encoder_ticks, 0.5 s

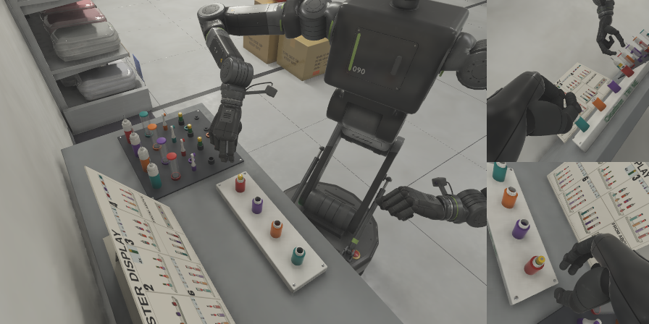R joints 64 71 -72 128 52 -56 43, 422 -235 127, 2 3 -100, 94 35 3, 27, tips 15 26 125, 24 67 125, 6 68 125, -10 40 66, -21 39 60. L joints 7 77 -49 121 38 28 1, 351 176 106, 55 -57 -61, -25 58 -77, 0, tips 35 -65 102, 21 -42 64, 6 -40 64, -10 -38 59, -22 -37 55. Torso joints 278. Base. Camera 916 160 741, -57 -40 -72, -59 80 2
2774,2858,1226,3499,2641,1406,2539,27,15,26,125,24,67,125,6,68,125,-10,40,66,-21,39,60,2126,2923,1486,3426,2478,2367,2061,0,35,-65,102,21,-42,64,6,-40,64,-10,-38,59,-22,-37,55,278,0,0,2048

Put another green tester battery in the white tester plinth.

2728,3089,1227,3467,2836,1586,2287,27,15,26,125,24,68,125,6,68,125,-10,40,65,-21,39,59,2126,2923,1486,3426,2478,2366,2061,0,35,-65,101,21,-42,64,6,-40,64,-10,-38,59,-22,-37,55,278,0,0,2048
